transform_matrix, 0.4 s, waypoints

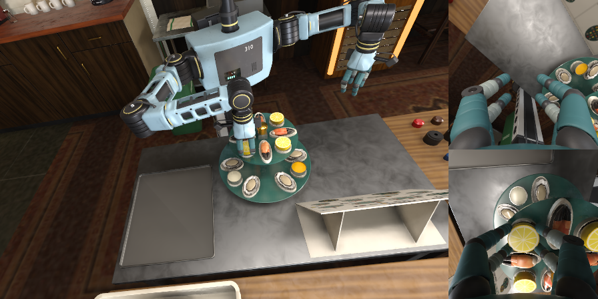R 412 -132 240, 0 0 -100, -93 37 0, 34, tips 19 -24 131, 19 26 131, -19 25 131, -19 -24 131. L 402 294 303, 0 0 -100, 44 -90 0, 41, tips 18 29 131, 19 -28 132, -19 -28 131, -19 29 131. Base. Camera 864 -310 824, -63 14 -77, 39 91 -15
right matrix: -0.373 -0.928 0.000 0.412 -0.928 0.373 0.002 -0.132 -0.002 0.001 -1.000 0.240; gripper: 0.034; thumb: 0.019 -0.024 0.131; index: 0.019 0.026 0.131; middle: -0.019 0.025 0.131; ring: -0.019 -0.024 0.131
left matrix: 0.897 0.441 -0.004 0.402 0.441 -0.897 -0.004 0.294 -0.006 0.002 -1.000 0.303; gripper: 0.041; thumb: 0.018 0.029 0.131; index: 0.019 -0.028 0.132; middle: -0.019 -0.028 0.131; ring: -0.019 0.029 0.131
base: 0.000 0.000 0.000

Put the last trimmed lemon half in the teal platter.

right matrix: -0.373 -0.928 0.000 0.411 -0.928 0.373 0.001 -0.131 -0.001 0.001 -1.000 0.240; gripper: 0.040; thumb: 0.019 -0.029 0.131; index: 0.019 0.030 0.131; middle: -0.019 0.030 0.131; ring: -0.019 -0.029 0.131
left matrix: 0.897 0.441 -0.004 0.402 0.441 -0.897 -0.004 0.294 -0.005 0.002 -1.000 0.303; ring: -0.019 0.028 0.131
